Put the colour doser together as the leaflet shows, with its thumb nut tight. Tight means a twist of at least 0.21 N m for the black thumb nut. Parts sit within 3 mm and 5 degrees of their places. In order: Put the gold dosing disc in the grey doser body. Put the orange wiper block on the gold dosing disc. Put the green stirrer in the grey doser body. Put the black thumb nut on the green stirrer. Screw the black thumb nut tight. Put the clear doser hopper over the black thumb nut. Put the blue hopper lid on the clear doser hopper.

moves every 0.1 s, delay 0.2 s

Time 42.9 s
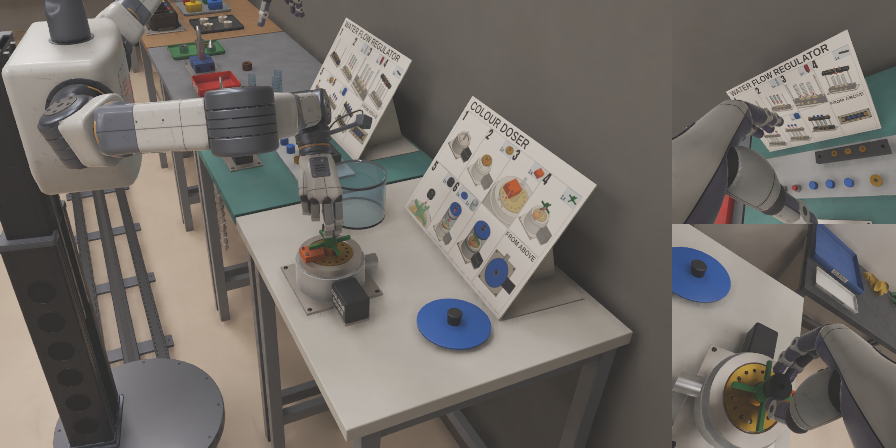C533 R496668504501600500528500404026t516525625i523567625m506566625r490543556l478542551e466591455 L466606637500600500427500432096t515512623i521394624m504394625r487393622l472396602e394583678

R499500500500443500500m500501500r500497505l500499503e468513450
R499500500500443500500i501500500r500498506l501500505
R500500499501443500500l501499504
R501499499501446500500l501500504
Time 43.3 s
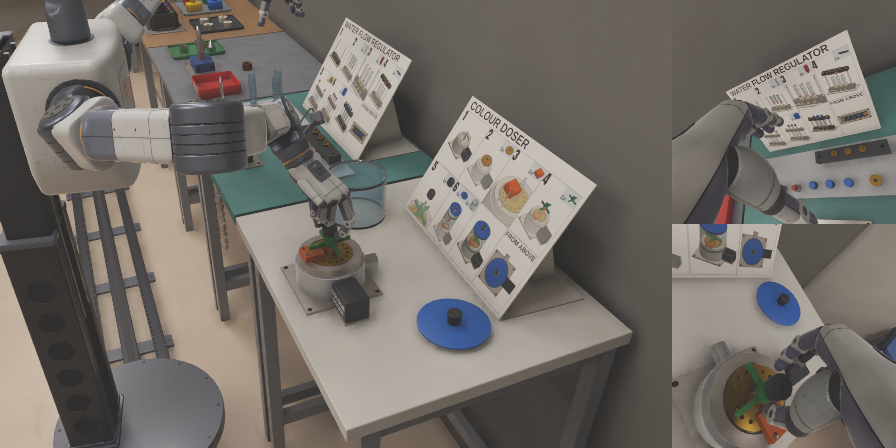C533 R496668505500600500592500461036t515521625i523572626m506573625r490541561l478540555e452595435 L466606637500600500427500432096t515512623i521394624m504394625r487393622l472396602e394583678

R500500499501449500500r500500502l500500502e463514468
R500500500501453500500
R501500500501458500500
R501500500501462500500
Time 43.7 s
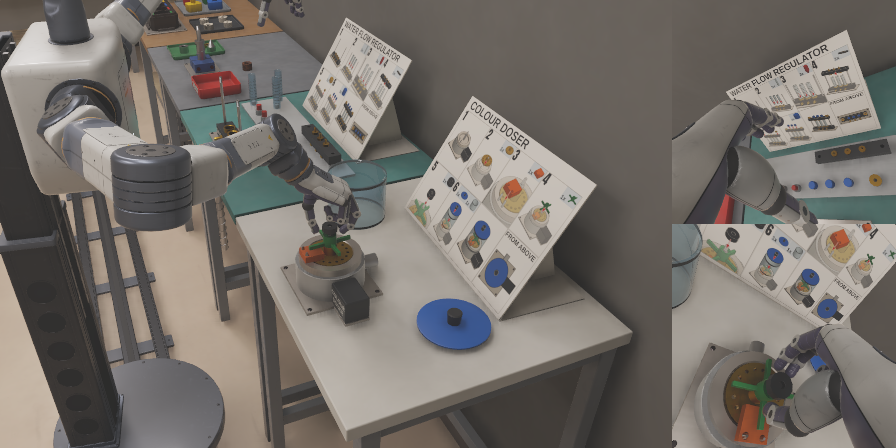C533 R495668504499600499594501533036t515521625i524572626m506572625r490540565l479539559e437600422 L466606636500600500427500432096t515512623i521394624m504394625r487393622l472396602e394583678

R501500499501463500500
R501499500501463500500e499510497
R501499500501463500500e505515501
R501500500501460500500e511518505
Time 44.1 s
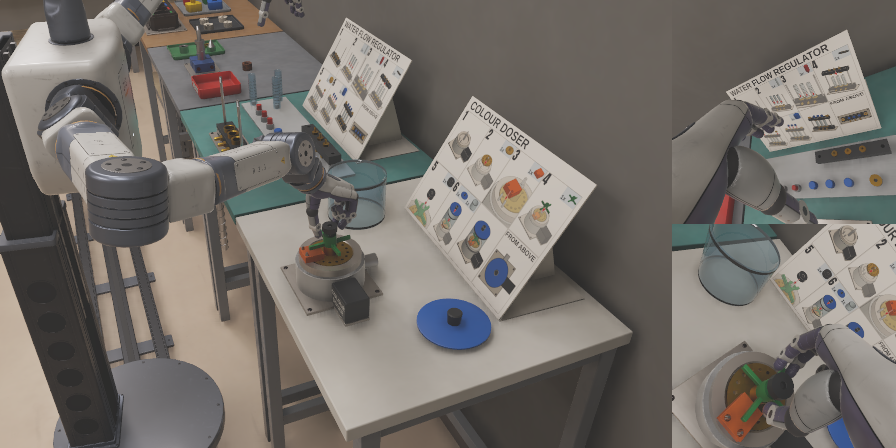C533 R495668504499600499564501577036t515521625i524572626m506572625r490540566l479539559e435603420 L466606637500600500427500432096t515512623i521394624m504394625r487393622l472396602e394583678

R501500500500456500500e519519511
R501500500500452500500
R500501501500448500500
R500500501500444500500
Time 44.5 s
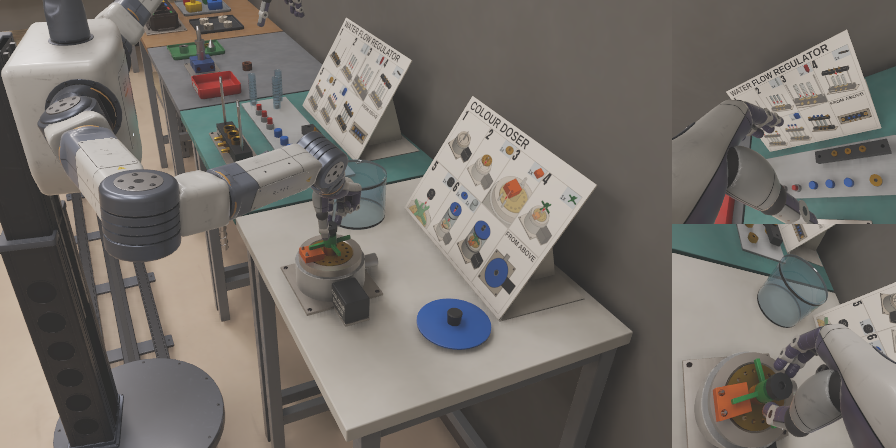C533 R496667504499600499520501598036t515521625i524572626m506572625r490540566l479539559e439609422 L466606637500600500427500432096t515512623i521394624m504394625r487393622l472396602e394583678

R500500501500443500500e538501536
R500500501500443500500
R500500500499443500500e534495541
R500500500499442500500e530491541
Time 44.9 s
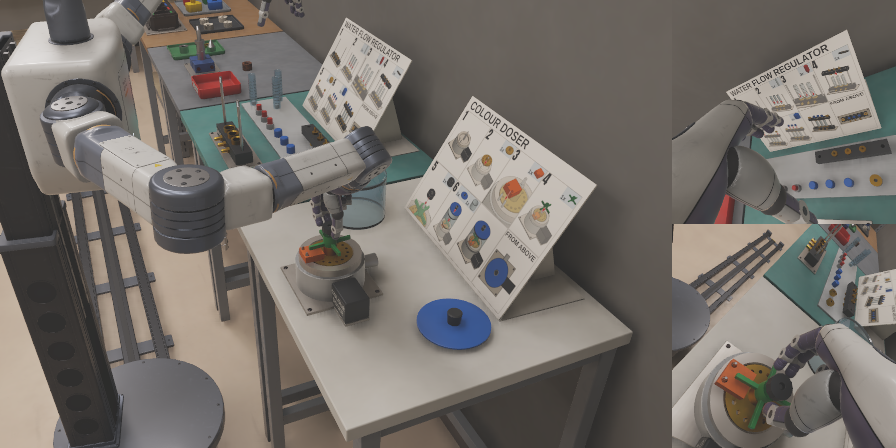C533 R496668505500600500448500585036t515521625i524572626m506572625r490540566l479539559e452611432 L466606637500600500427500432096t515512623i521394624m504394625r487393622l472396602e394583678

R501500500498443500500
R500500500498443499500e520494534
R500501499498442499500e516485532
R501500499499443499500e512475529
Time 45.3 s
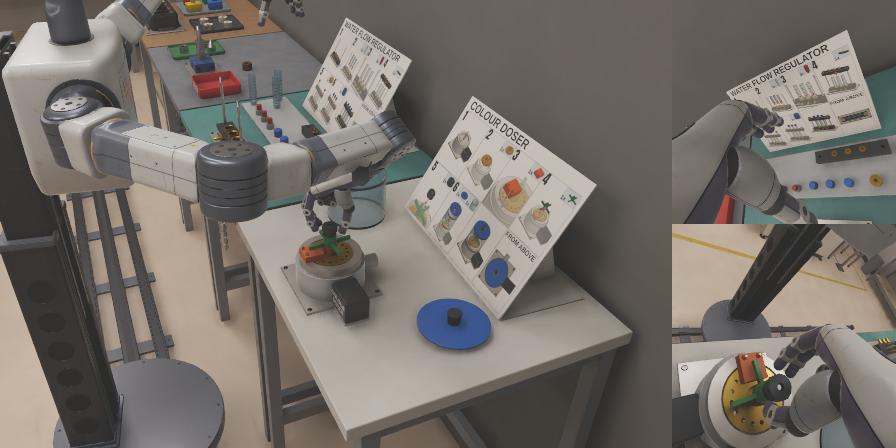C533 R496667505500600500403500523036t515521625i524572626m506572625r490540566l479539559e464609447 L466606637500600500427500432096t515512623i521394624m504394625r487393622l472396602e394583678

R501499499498443499500e508473525
R500499499498449499500e504473519
R500499499499468500500
hold
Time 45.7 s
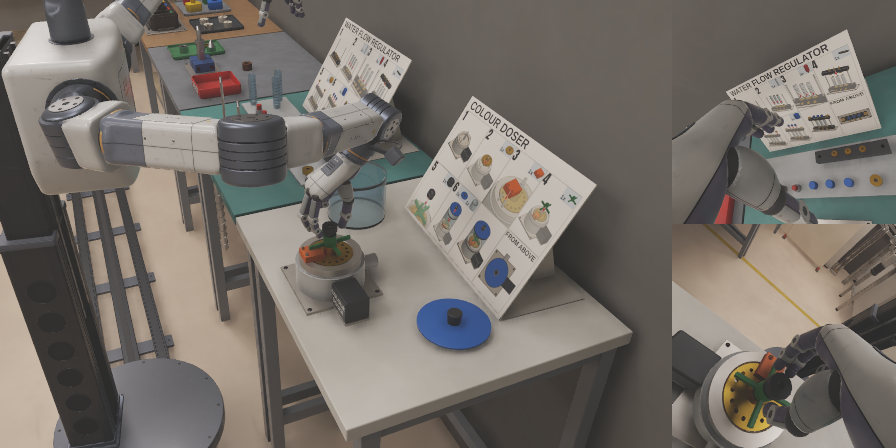C533 R496668505501600500421501439036t515521625i524572626m506572625r490540566l479539559e470599460 L466606637500600500427500432096t515512623i521394624m504394625r487393622l472396602e394583678

R501500499
hold
Rt500503500i500497500m500498500
Rt500506500i500494500m500490500
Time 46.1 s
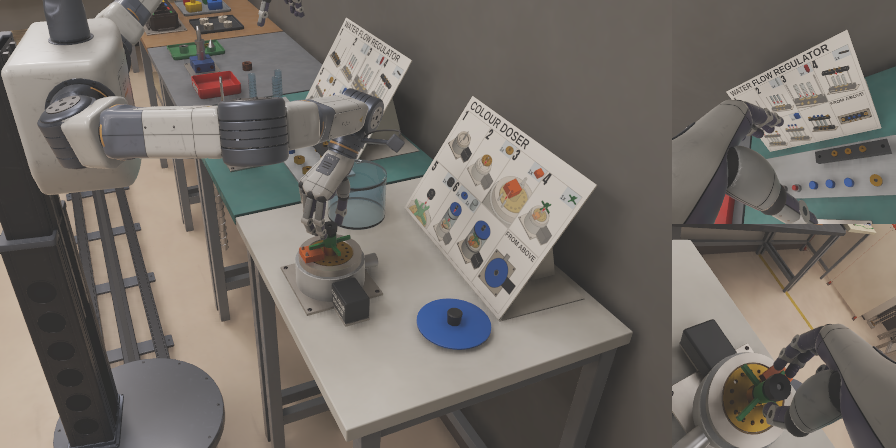C533 R496668504501600500433500426036t515521625i524572626m506572625r490540566l479539559e470598461 L466606637500600500427500432096t515512623i521394624m504394625r487393622l472396602e394583678

R500500500500501499500i500494500m500495500
R500500500500502500500t500505500i500494500m500495500
R500500500500502500500t500501500i499498500m500499500
R500500500500502500500t500506498i499497499m500497499r500500499l500500499
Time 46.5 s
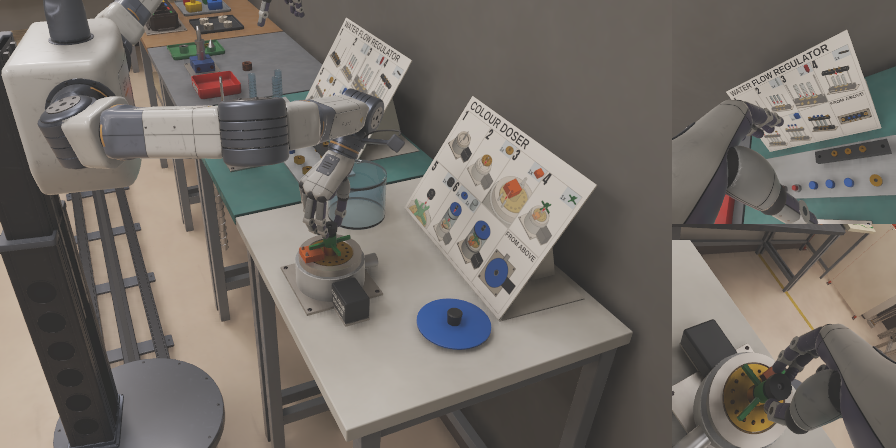C533 R496668505501600500433500426026t515525625i524567626m506566625r490540566l479539559e470598461 L466606637500600500427500432096t515512623i521394624m504394625r487393622l472396602e394583678

R500500500500503500500t501510497i499496498m500496498r500500497l501500497
R500500500500516500500t501511497i499495498m500495498e499498499
R500500499500534500500t501511497r500500497l501501497
R500500499500548500500t502512497i499494498m500495498r500500497l501500498
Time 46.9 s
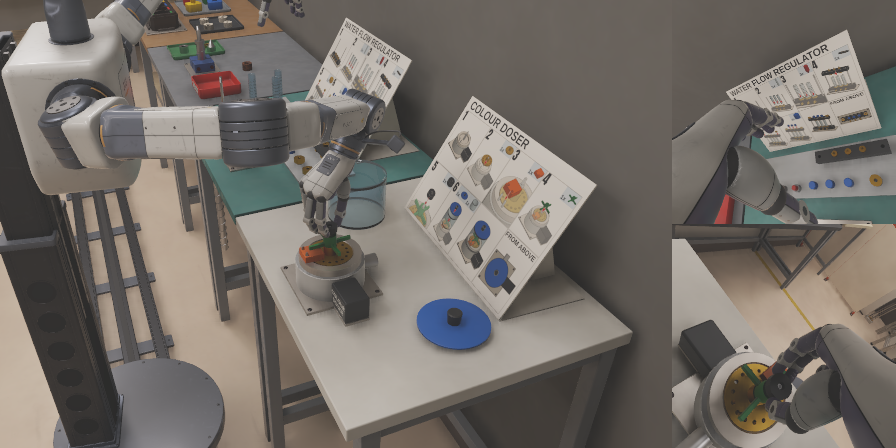C533 R496668505501600500430500428023t515527624i524565625m506565625r490540565l479539558e470598461 L466606637500600500427500432096t515512623i521394624m504394625r487393622l472396602e394583678

R500500499500555500500m500494498l500500498e493506481
R500500499500557500500t502514497i499493499m500493498r500500497l500500498
R499500499500557500500t502516496l500500498
R499500499501558500500i499492498r500501497l500501498e479505462
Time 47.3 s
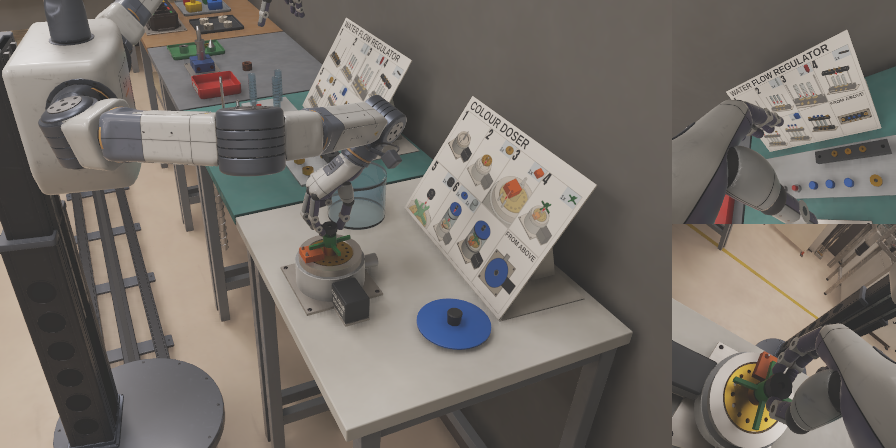C533 R496668505501600499402500478022t514527624i523565625m506564625r490540561l479540555e468600456 L466606637500600500427500432096t515512623i521394624m504394625r487393622l472396602e394583678

R500500499501557500500m500493497l500501498
R500500499501557500500t503516495r500501498e470500459
R499500499501558499500l500501499
R499500499500558499500e463500460
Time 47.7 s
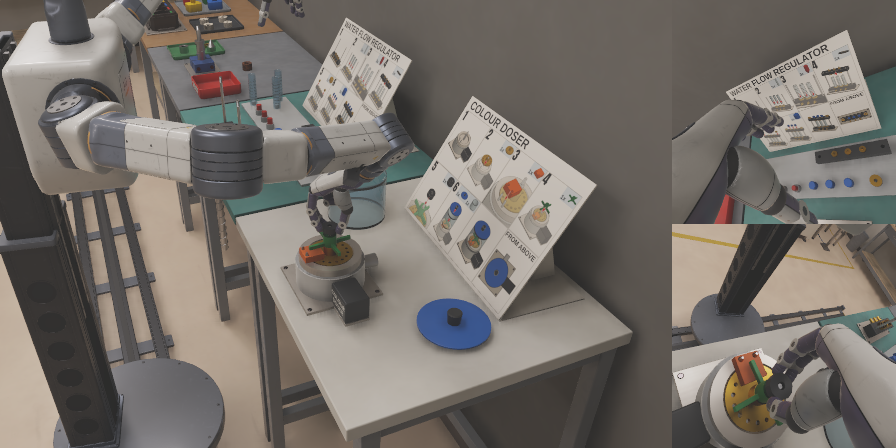C533 R496668505500600498416501554021t514528624i524564625m506564625r490541558l479540552e461601443 L466606637500600500427500432096t515512623i521394624m504394625r487393622l472396602e394583678

R499500499500557500500t504515496r499501499l500501499
R499500500501553500500e466499471
R499500500501548499500
R499500500500544499500
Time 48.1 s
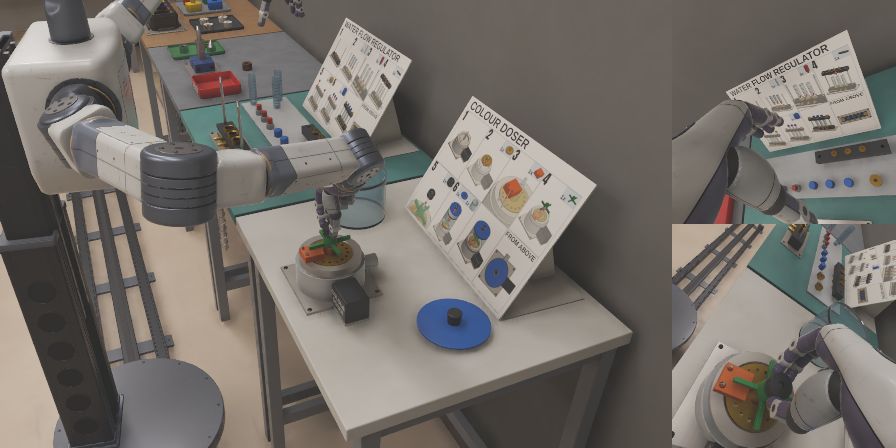C533 R496668504498600499489501599021t514528624i524565625m506564625r490542557l478542551e444601426 L466606637500600500427500432096t515512623i521394624m504394625r487393622l472396602e394583678

R499500500500540499500
R498500500500538499500
R498500500500537499500e491507494
R499500501500537500500e496514495
